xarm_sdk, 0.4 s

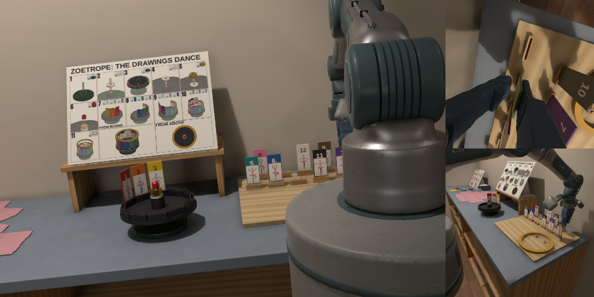R 767 -86 812, 0 0 -100, -100 -1 0, 15. Base. Camera -696 223 1213, 97 4 -23, 1 -99 -11
arm.set_servo_cartesian([767.5, -85.8, 811.7, 179.7, 0.1, -89.7])
arm.set_gripper_position(142)
base.move(0.0, 0.0, 0.0)

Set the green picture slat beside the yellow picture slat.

arm.set_servo_cartesian([767.4, -85.9, 811.7, 179.8, 0.0, -89.5])
arm.set_gripper_position(0)
base.move(0.1, 0.1, 0.0)
